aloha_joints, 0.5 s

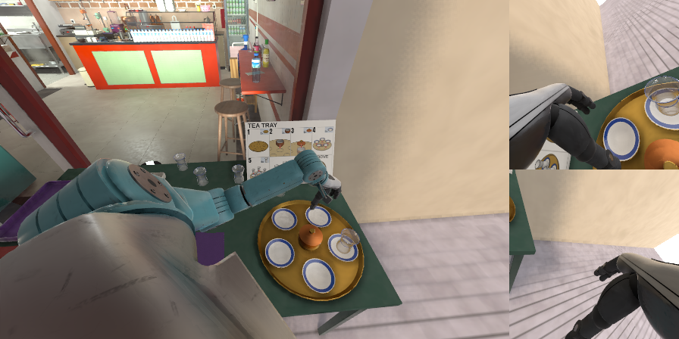R joints 3 31 -3 137 23 -95 24, 383 -277 211, 0 0 -100, 100 0 0, 96, tips 15 -12 123, 21 106 124, 4 106 125. L joints 27 26 -20 97 24 -75 14, 533 244 150, 0 0 -100, -99 14 0, 88, tips 15 5 124, 21 -98 125, 4 -98 125. Torso joints 430. Base. Head 52 42. Camera 84 66 673, 46 59 -67, 79 -62 0
[0.480, 0.451, -0.354, 1.690, 0.427, -1.301, 0.250, 0.92, 0.015, 0.005, 0.124, 0.021, -0.098, 0.125, 0.004, -0.098, 0.125, 0.060, 0.548, -0.049, 2.390, 0.403, -1.653, 0.423, 1.00, 0.015, -0.012, 0.123, 0.021, 0.106, 0.124, 0.004, 0.106, 0.125, 0.430, 0.000, 0.000, 0.000, 0.908, 0.733]

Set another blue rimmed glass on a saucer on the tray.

[0.431, 0.609, -0.215, 1.590, 0.602, -1.198, 0.115, 0.91, 0.015, 0.005, 0.124, 0.021, -0.098, 0.125, 0.004, -0.098, 0.125, 0.060, 0.548, -0.049, 2.390, 0.402, -1.654, 0.423, 1.00, 0.015, -0.012, 0.123, 0.021, 0.106, 0.124, 0.004, 0.106, 0.125, 0.430, 0.000, 0.000, 0.000, 0.907, 0.733]
